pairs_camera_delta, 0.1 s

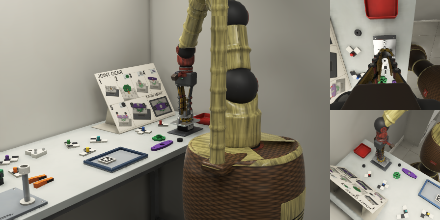R 95 1 1999, 1 97 25, 79 15 -60, 18. Camera 599, -1 -97 -25

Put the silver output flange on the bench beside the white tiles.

position x=+0 y=-2 z=+0 rotation rx=+0.1 ry=+0.0 rz=+0.0 grip=-9
